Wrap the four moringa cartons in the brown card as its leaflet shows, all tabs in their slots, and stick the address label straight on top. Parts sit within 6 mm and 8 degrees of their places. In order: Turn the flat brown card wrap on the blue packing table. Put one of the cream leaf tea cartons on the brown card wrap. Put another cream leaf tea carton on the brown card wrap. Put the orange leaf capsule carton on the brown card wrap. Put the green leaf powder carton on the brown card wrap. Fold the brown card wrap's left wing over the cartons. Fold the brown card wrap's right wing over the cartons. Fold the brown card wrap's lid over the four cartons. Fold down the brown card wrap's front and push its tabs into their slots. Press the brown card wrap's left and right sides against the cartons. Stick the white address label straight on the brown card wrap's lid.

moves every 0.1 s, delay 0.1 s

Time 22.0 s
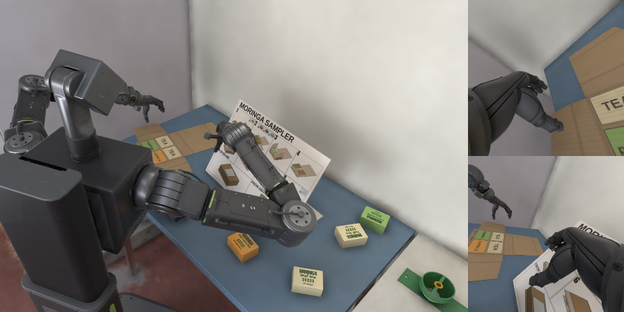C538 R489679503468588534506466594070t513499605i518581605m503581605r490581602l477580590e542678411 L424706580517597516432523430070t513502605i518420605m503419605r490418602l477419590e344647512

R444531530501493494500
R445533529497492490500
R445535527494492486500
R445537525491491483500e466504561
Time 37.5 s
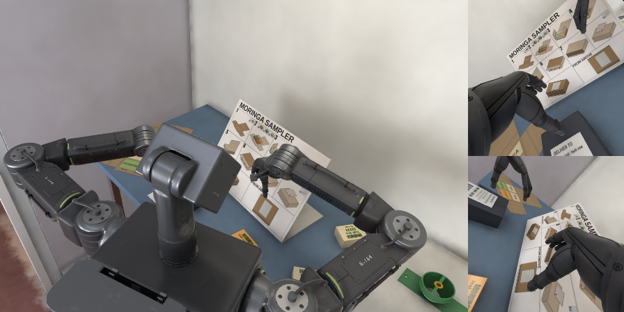C538 R528676446497599510471490595080t512494604i518586605m503585605r489586602l476585588e596649375 L475683469523597508429523433079t513507604i518415605m503415605r489414602l476415587e378650425

B496491498
B496492498
B496492499
B497492499
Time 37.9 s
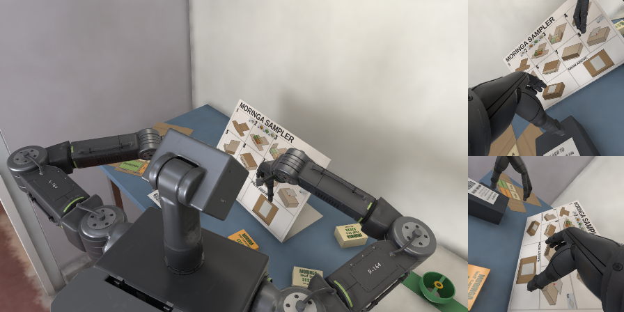C538 R531676443497599510472490595080t512494604i518586605m503585605r489586602l476585588e599649371 L479683466523597508429523434079t513507604i518415605m503415605r489414602l476415587e381650423

B497493498
B497494498
B497494499
B498495499
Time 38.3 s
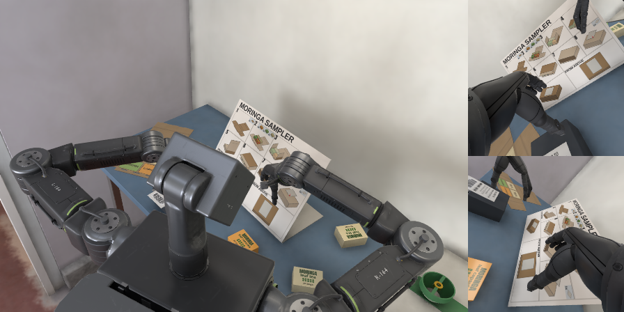C538 R533676440497599510472490596080t512494604i518586605m503585605r489586602l476585588e601649368 L482683464523597508428523434079t513507604i518415605m503415605r489414602l476415587e383650421

B498496499
B498497499
B498497500
hold
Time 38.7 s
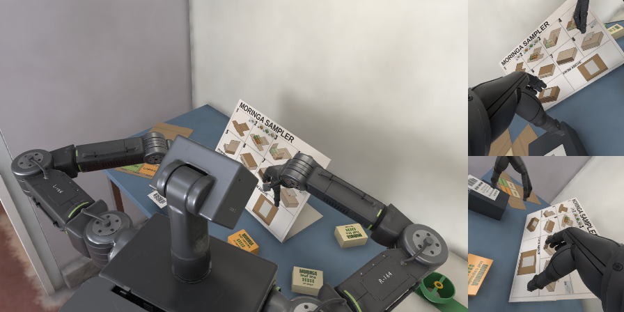C538 R535676439497599510472490596080t512494604i518586605m503585605r489586602l476585588e602649367 L483683462523597508428523434079t513507604i518415605m503415605r489414602l476415587e384650419

hold
hold
hold
hold
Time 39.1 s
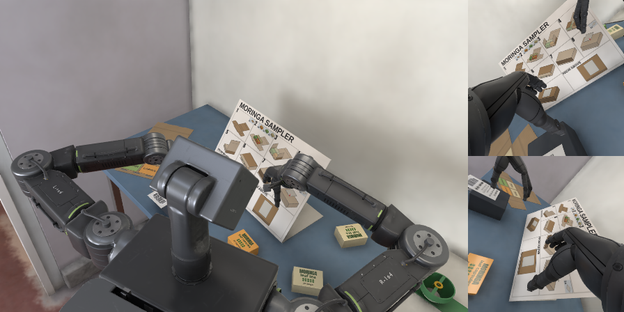C538 R535676438497599510472490596080t512494604i518586605m503585605r489586602l476585588e602649367 L483683462523597508428523434079t513507604i518415605m503415605r489414602l476415587e384650419

hold
hold
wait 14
R521500489502502501500 L505500498499508499500
R542500480504504502500 L510500497497515499500
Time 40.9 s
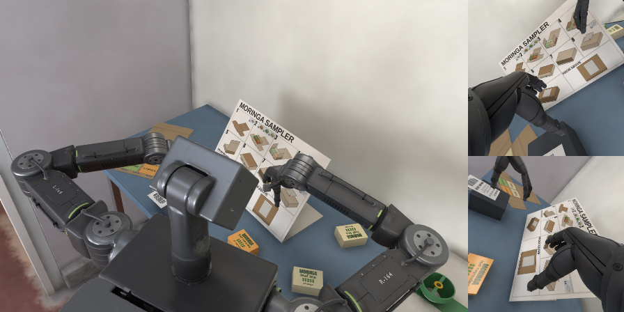C538 R536676438497599510473489596080t512494604i518586605m503585605r489586602l476585588e603650365 L483683462524597507427523436079t513507604i518415605m503415605r489414602l476415587e385650419

R558500472505506503500 L515500496496521499500
R563500470505506503500 L518500495496523499500
R563500470505506503500 L518500495496523498500
R563500470505506503500 L518500495495523498500
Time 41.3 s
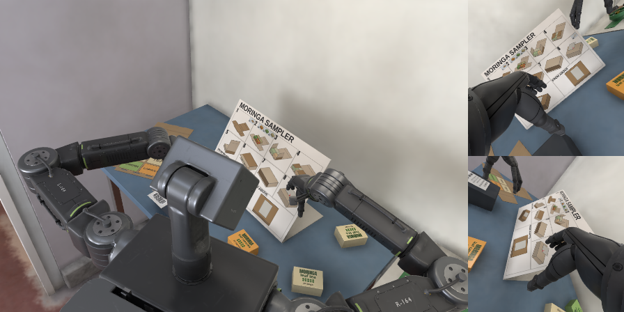C538 R556676428494598517480482596080t512494604i518586605m503585605r489586602l476585588e613653343 L489684460525597496413520455079t513507604i518415605m503415605r489414602l476415587e388650423

R562500470505506503500e514499425 L518500494495523498500
R563500470505506503500 L519500492495523498500
R563500470505506503500 L521501491496523498500
R563500470505507503500 L522501491496523498500
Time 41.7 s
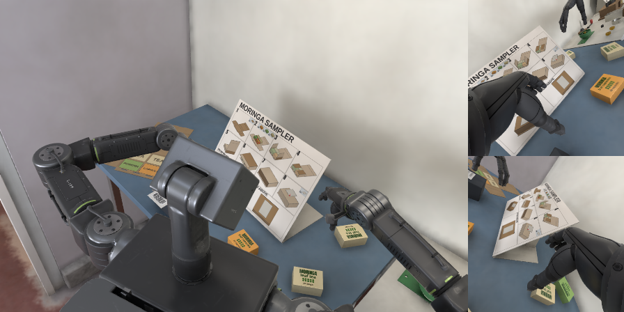C538 R577676418492597524487475596080t512494604i518586605m503585605r490586602l476585588e615652318 L495684457524596484404520479079t513507604i518415605m503415605r489414602l476415587e395651430

R563500470505507502500 L523501490497523498500
R559500472504506502500 L523501489498523497500
R542500480503504501500 L523501488501522495500
L523501487504522493500e524506515
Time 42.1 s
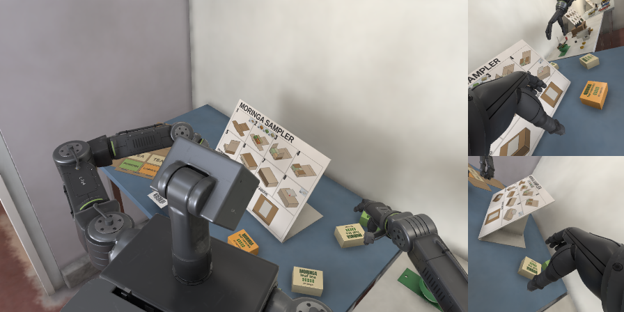C538 R596677408492595529494470595080t512494604i518586605m503585605r490586602l476585588e611651300 L503684453521595475403523505079t513507604i518415605m503415605r489414602l476415587e404654436

L524500486507521492500
R500499499500501500500 L525500484507521492500
L527500483507521491500
L529501481507521491500
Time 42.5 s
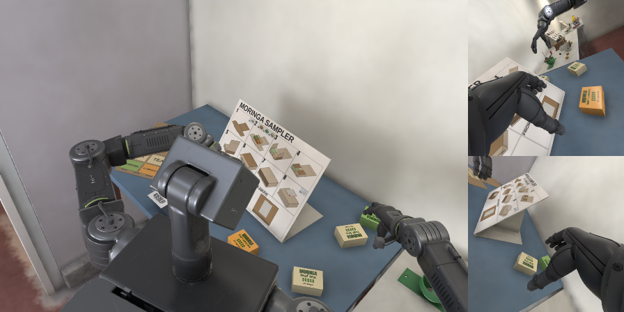C538 R598677407492595530496470595080t512494604i518586605m503585605r490586602l476585588e611650298 L511685448524594476410531531079t513507604i518415605m503415605r489414602l476415587e413656440

L531501479508521491500
L531502478508521491500
R499500499 L531502477507521491500e532508510
L530504476507521492500
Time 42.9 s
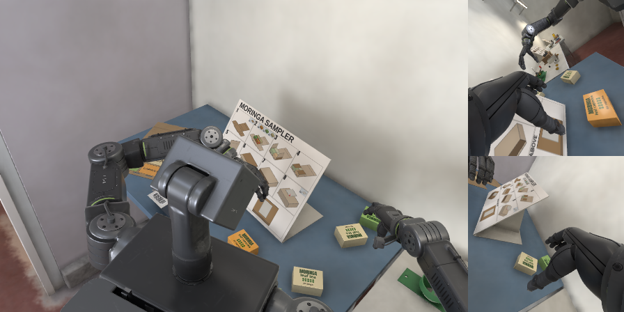C538 R598677407492595530496470595080t512494604i518586605m503585605r490586602l476585588e611650298 L522685441528593478425536555079t513507604i518415605m503415605r489414602l476415587e423660444

L529505475507521492500
L528506475507521492500
L528507474508521493500
L528508473508521494500t500501500i500499500m500499500r500499500
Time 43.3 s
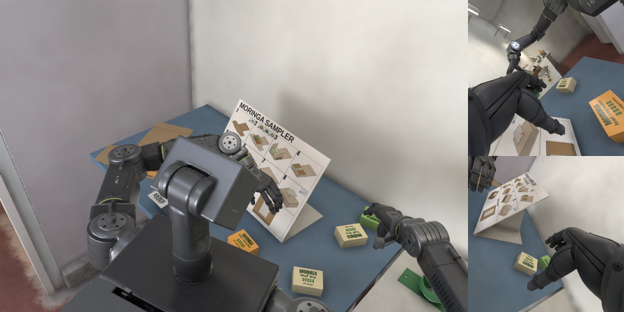C538 R598677407492595530496470595080t512494604i518586605m503585605r490586602l476585588e611650298 L532687432531592478444537575079t513507604i518415605m503415605r489414602l476415587e436663446

L529510470508521497500e544502503
L530511469509521499500l500499500e547499501
L531512468509522500500e551496499
L530512467510522501500i500499500m500499500r500499500
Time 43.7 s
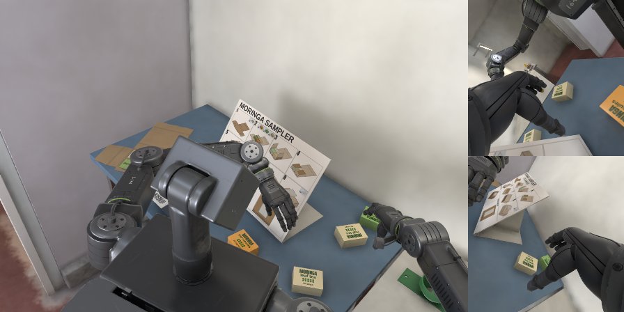C538 R598677407492595530496470595080t512494604i518586605m503585605r490586602l476585588e611650298 L542691422528594479467530589081t513508604i518414605m503414605r489413602l477415588e452663446

L529513467510522501500
L528514466510521501500t500501500m500499500l500498499e551486491
L528515466510521501500e552480488
L527515466510521500500m500499500r500499500e551479485
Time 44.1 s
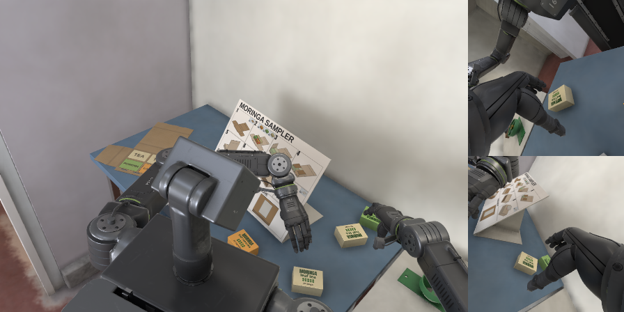C538 R598677407492595530496470595080t512494604i518586605m503585605r490586602l476585588e611650298 L552697410522596484491519598081t513508604i518413605m503413605r489413602l477414587e469659442

L526516466510522500500e553482480
L524515468509521501500e549484477
L517510477507514501500
L508505487504507500500
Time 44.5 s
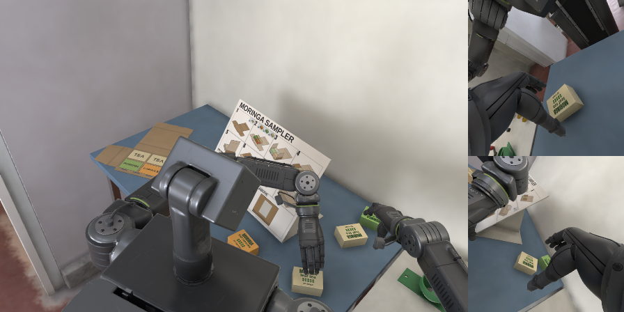C538 R598677407492595530496470595080t512494604i518586605m503585605r490586602l476585588e611651298 L560702400518598489514509599081t513508604i518413605m503412605r489412602l477414587e485654435

hold
hold
hold
hold
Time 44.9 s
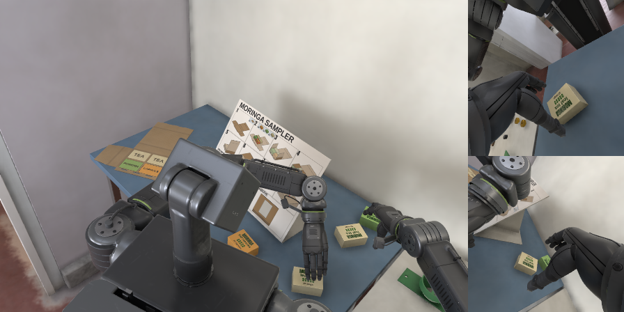C538 R598677407492595530496470595080t512494604i518586605m503585605r490586602l476585588e611651298 L560702399518598490516507598081t513508604i518413605m503412605r489412602l477414587e486654434

hold
hold
R497499500 L498499501
hold
hold
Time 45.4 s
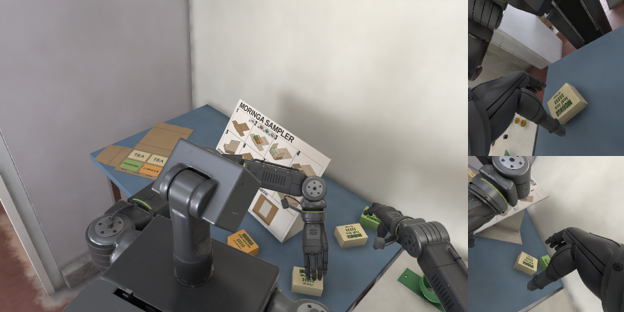C538 R598677407492595530496470595080t512494604i518586605m503585605r490586602l476585588e611651298 L561702399518598490516507598081t513508604i518413605m503412605r489412602l477414587e486654434

hold
hold
L497517492m500501500r500501500
L495534486t500497501i500502501m500503500r500503500l500502501
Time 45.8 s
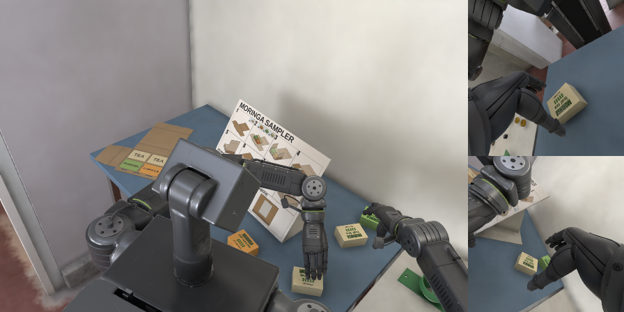C538 R597677407492595530496470595080t512494604i518586605m503585605r490586602l476585588e611651298 L560703398518598490516507598081t513508604i518413605m503413605r489412602l477414587e486654434

L495542486t500496501i500501500m500501500r500504500
L496537491t500491502i500504501m500502500l500502501
L498524495t500499500i500501500m500501500
L498512498t500495501i500503501m500503500
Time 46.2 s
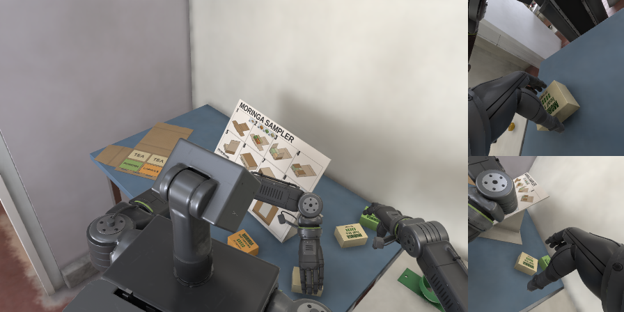C538 R597677407492595530496470595080t512494604i518586605m503585605r490586602l476585588e611651298 L559716395518598490516507598074t513502605i518416606m503415605r489416602l477416588e486662433

Lt500503499i500500499m500501500l500499500
Lt500497500i500502500m500501500r500505500l500503502
Lt500502499i500500499m500502500r500502500l500499500
Lt500496499i500505500m500508500r500507500l500504502
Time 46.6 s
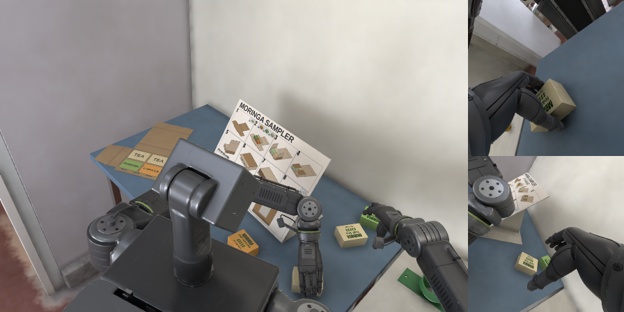C538 R597677407492595530496470595080t512494604i518586605m503585605r490586602l476585588e611651298 L559717395518598490516507598072t513501605i518418605m503417605r489419602l476417589e486663433

Lt500491499i500510500m500512500r500510500l500507503
Lt500497500i500502500m500501500r500505500l500506502
Lt500490500i500506500m500502500r500505500l500507502
Lt500496500i500503500m500504500r500503500l500502501
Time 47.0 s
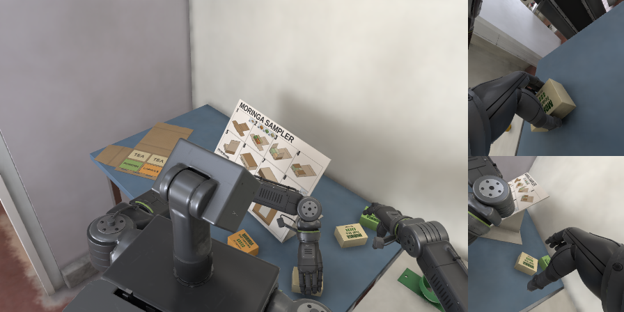C538 R597677407492595530496470595080t512494604i518586605m503585605r490586602l476585588e611651298 L559717395518598490516507598060t513496605i518424606m503423605r489426602l477426592e486663433

Lm500505500l500501500
Lt499500500i500500499m500500499r501500500l500497499
Lt500491500i500503500m500499500r500501500
Lt500484499i500506500m500501500l500497499
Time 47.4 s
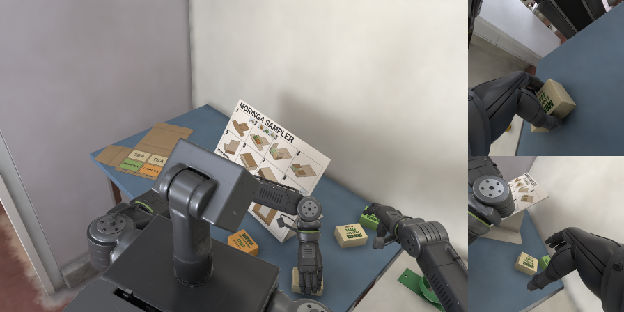C538 R597677407492595530496470595080t512494604i518586605m503585605r490586602l476585588e611651298 L559717395518598490516507598056t513495605i518426605m503426605r490427602l477427592e486663433

Lt501481498i500508500m500504500
Lt500484498i500509500r500503500
Lt500483498i500511500m500507499
hold
R499507508498498499500e503500511 L499492499
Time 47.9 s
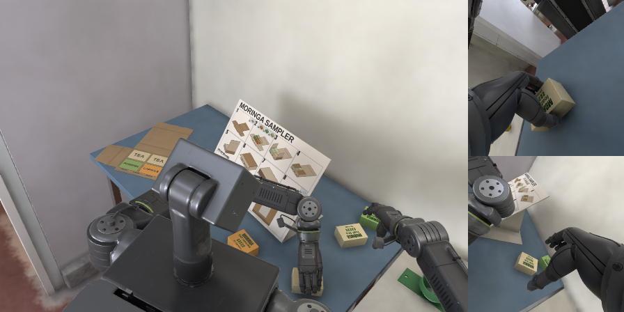C538 R597677407492595530496470595080t512494604i518586605m503585605r490586602l476585588e611651298 L559717395518598490516507598053t514492605i518427605m503427605r489426602l478427592e486663433

R500523524496495497500e508505531 L499480500m500505500
R502538539493493496500e510511548 L499468500t499484499i500510500
R502547547492492495500e508516559 L499463500
R502549550492491494500t500498499i500502499m500503500r500503500l500502499 L499467499
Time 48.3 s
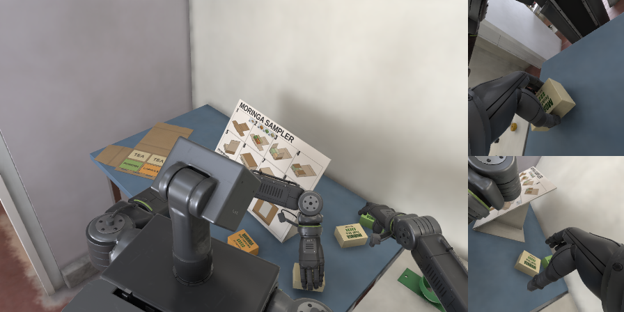C538 R599687418493597523488476596080t512494604i518586605m503585605r490586602l476585588e614654312 L559709395518598490516507598053t513492605i518427605m503427605r489427602l477426592e486658434

R502549549492491494500 L498479499t500483498
R501540540494493495500m500502500r500502500
R500525525496496496500i500501500 L498497499
L499499499499500500500
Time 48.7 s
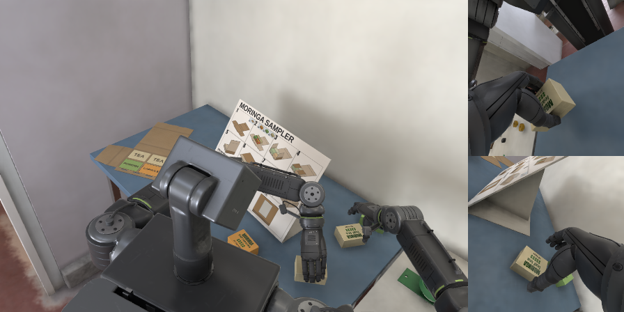C538 R600701432496599514479486597081t512492603i518588604m503588605r489588602l476587587e614660329 L559704395518598490516507598053t513492605i518427605m503427605r489427602l477426592e486655435

hold
hold
hold
R498517506t500500501i500499501m500499500r500499500
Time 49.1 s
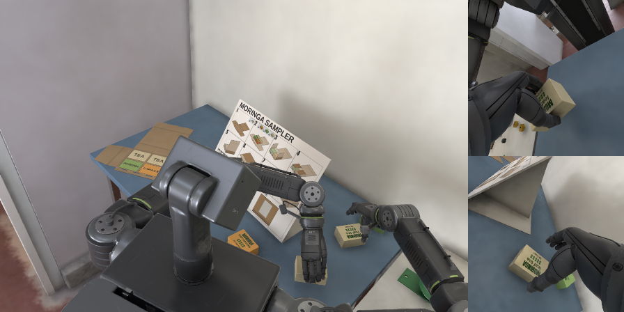C538 R600702432497599514478486597081t512492603i518588605m503588605r489588602l476587587e614660330 L559704395518598489516508598053t513492605i518427605m503427605r489427602l477426592e486655434

R496534512t500503501i500496501m500497500r500498500l500498501
R496542511t500506502i500497501m500499500r500496500l500497501
R497537507t501512502i500497501m500499500l500498501
R498523503t500501500i500502499
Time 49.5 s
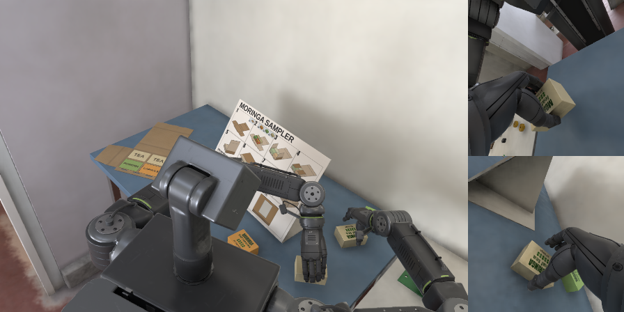C538 R600714436497599513478486597075t512497605i518583606m503586605r490585602l477584588e613665334 L559704395518598489516508598053t513492605i518427605m503427605r489427602l477426592e486655434

R498511500t500505501i500501500m500498500
Rt500509501i500497501m500496501
Rt500499499i500500499m500495500r500497500
Rt500502499i500495499m500491500r500491500l500495502 Lt501482498
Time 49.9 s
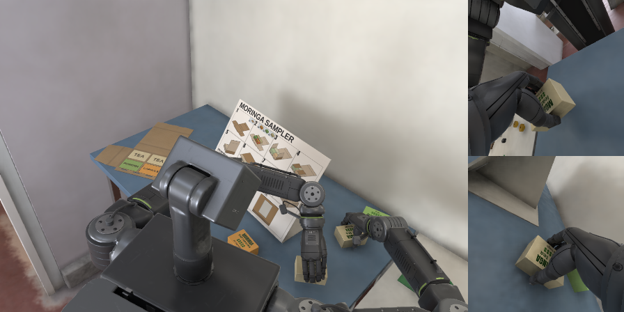C538 R600717436497599514478486597065t513504606i517581607m503582606r490584602l476584588e613666334 L559704395518598489516508598053t513492605i518427605m503427605r489427602l477426592e486655434

Rt500504499i500494499m500489500r500488500l500494503
Rt500503499i500491499m500495500r500490500l500494503
Ri500497500m500495500r500495500l501492502
Rt500497500i500496500m500500499r500501500l501496501
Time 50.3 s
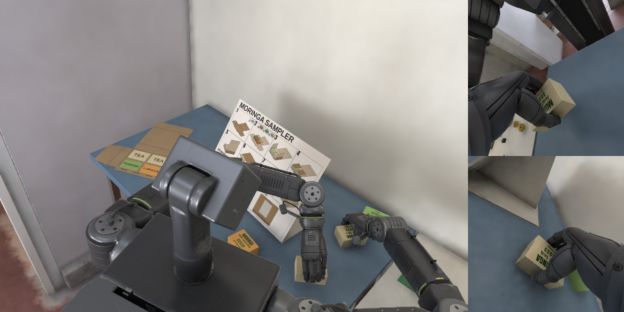C538 R600717436497599514478486597058t513504604i517573605m503574606r489573602l477576591e613666334 L559704395518598489516508598053t513492605i518427605m503427605r489427602l477426592e486655434

Rt500505500i500499500m500499499r500499500l500494501
Rt500512500i500495500m500498500
Rt501519499i500493500m500496500r500498500l500497500
Rt500517499i500492500r500498500l500499500
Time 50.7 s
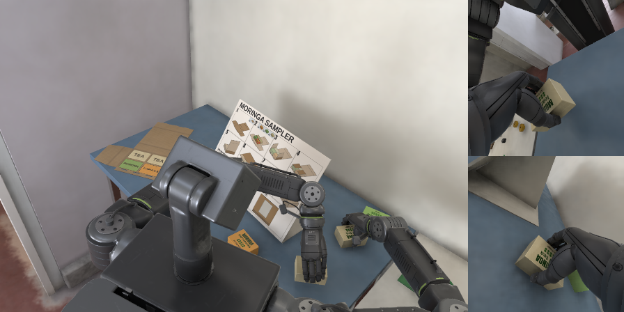C538 R600717436497599514478486597055t513506605i517572605m503572605r489572602l477572592e613666334 L559704395518598489516508598053t513492605i518427605m503427605r489427602l477426592e486655434

Rt500517498i500489499m500494499
Rr500497500l501498500
hold
Rt499517499
Rt499516499i500492500m500496500l500498500
Rt499515499i500493500m500497500
hold
R498488499t499514499 L498489497498500499500
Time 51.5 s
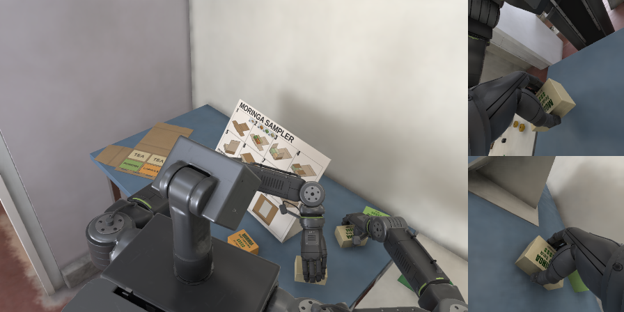C538 R600717436497599514478486597054t513505604i517571605m503571605r489571602l477571591e613666334 L559704395518598489516508598053t513492605i518427605m503427605r489427602l477426592e486655434

R498468498t498515499l500498501e503486498 L498472494494499497500
R494453492499501501500 L498457491490499494500
R488449481496501504500 L498449489487499493500
R481453471493502507500l501499500 L498456490489499494500
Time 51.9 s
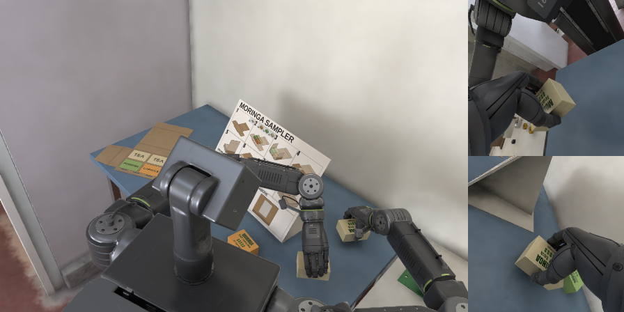C538 R598705434496599512479487597054t513505604i517571605m503571605r489571602l477571592e614661332 L559692392523595480516517597053t513492605i518427605m503427605r489427602l477426592e483654436

R477459462490502508500 L498473493
R474462458489502509500 L499488497496500498500
R473464456489502509500
R472464455488502510500
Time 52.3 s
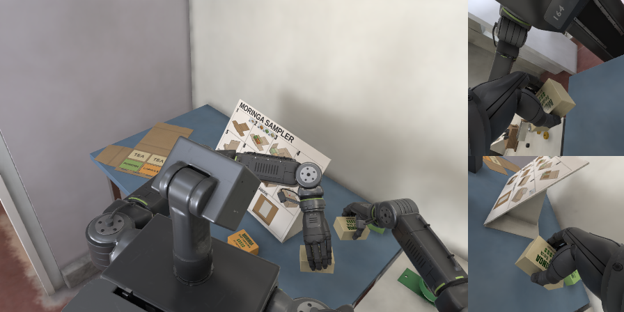C538 R590692421486599502483495598054t512505604i517571605m503571605r489571602l477572592e615656324 L559685390526593474516523596053t513492605i518427605m503427605r489427602l477426592e482654437

R472465455488502510500 L498499499500500500500
R472465455488502510500
R472465455488502510500
R476471462490502508500
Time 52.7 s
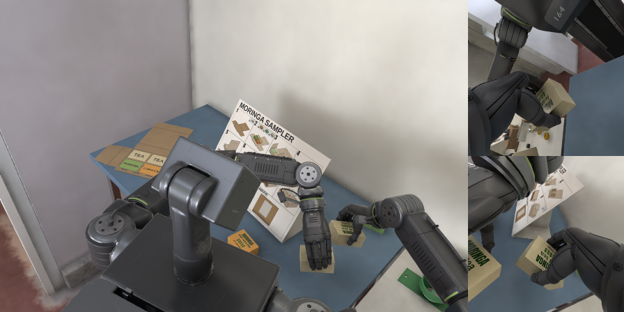C538 R580680405474596491486506599054t512505604i517571605m503571605r489571602l477572592e615652316 L559685390525593474516523596053t513492605i518427605m503427605r489427602l477426592e482654437

R485482476
hold
R497497497 L499500500
hold
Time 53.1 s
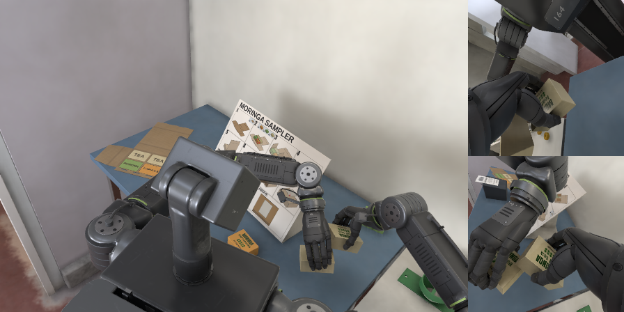C538 R576676400470594486487510599054t512505604i517571605m503571605r489571602l477572592e614650314 L559685390525593474516523596053t513492605i518427605m503427605r489427602l477426592e482654437

hold
hold
B501506502
B501516505
B502527508
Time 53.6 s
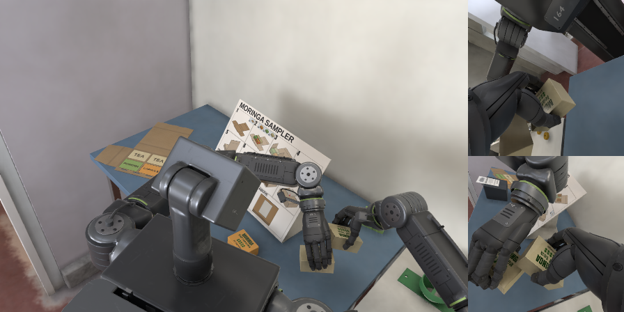C538 R575676400469594486486510599054t512505604i517571605m503571605r489571602l477572592e612650316 L558686391525593474515523596053t513492605i518427605m503427605r489427602l477426592e479654438

B503537512
B504546515
Rt500515499l500498500 B504554517
B504560519
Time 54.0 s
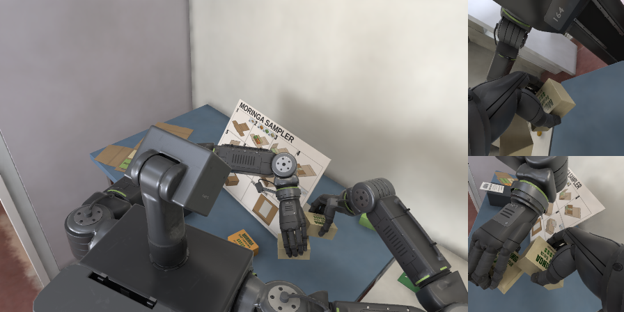C538 R556675413470594485482510598054t512505604i517571605m503571605r489571602l477571592e596650332 L540685403526593475512523597053t513492605i518427605m503427605r489427602l477426592e457654448

B504563520
B505564521
B505565521
B504563520
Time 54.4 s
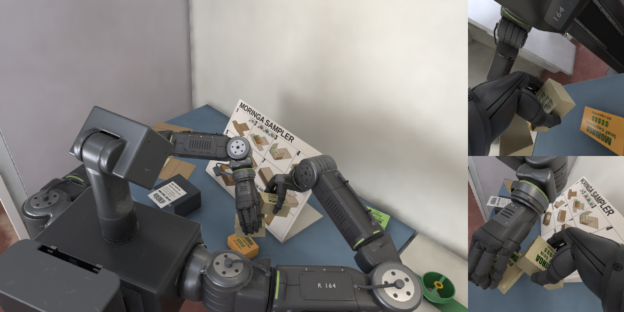C538 R526675432472594483476510597054t513505604i517571605m503571605r489571602l477571591e571650353 L511685421528593477506523597053t513492605i518427605m503427605r489427602l477426592e425654460

B504558518
B504552516
B503544514
B502535511
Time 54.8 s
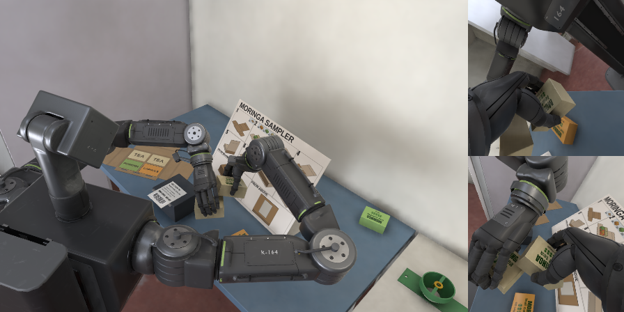C538 R499675446473594481471511595054t513505604i517571605m503571605r489571602l477571591e549650368 L484685434529593478500523597053t513492605i518427605m503427605r489427602l477426592e399654468

B502525508
B502514505
hold
hold
